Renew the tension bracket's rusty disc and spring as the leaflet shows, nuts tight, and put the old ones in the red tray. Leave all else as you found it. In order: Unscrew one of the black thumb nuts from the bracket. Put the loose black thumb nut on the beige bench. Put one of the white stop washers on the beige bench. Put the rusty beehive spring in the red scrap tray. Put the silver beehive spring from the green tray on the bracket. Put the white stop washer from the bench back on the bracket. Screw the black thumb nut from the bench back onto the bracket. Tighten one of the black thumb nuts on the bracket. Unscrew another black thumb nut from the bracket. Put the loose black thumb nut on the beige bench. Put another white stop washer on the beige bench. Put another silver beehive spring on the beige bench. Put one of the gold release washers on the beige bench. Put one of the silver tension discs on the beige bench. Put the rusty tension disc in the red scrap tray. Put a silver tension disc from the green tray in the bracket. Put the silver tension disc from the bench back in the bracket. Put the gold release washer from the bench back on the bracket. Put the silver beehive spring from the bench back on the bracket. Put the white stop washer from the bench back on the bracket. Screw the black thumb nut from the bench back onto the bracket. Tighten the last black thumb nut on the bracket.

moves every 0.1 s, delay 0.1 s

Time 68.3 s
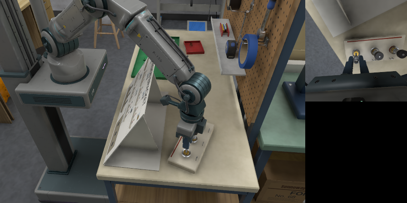C541 R529661380500600502545498589017e467555422

hold
R500504500
R500509500
R500516500
R499520500
R499517500
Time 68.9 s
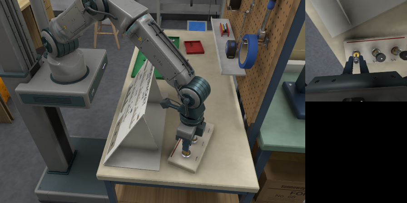C541 R529665380500600502545498589017e469558420

R500511500
R501505500
hold
hold
hold
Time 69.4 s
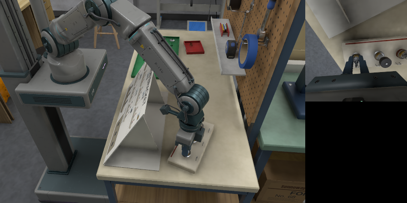C541 R529670380500600502545498589017e470559420

R500500500500500500514
R500500500500500500511
hold
hold
R499496500
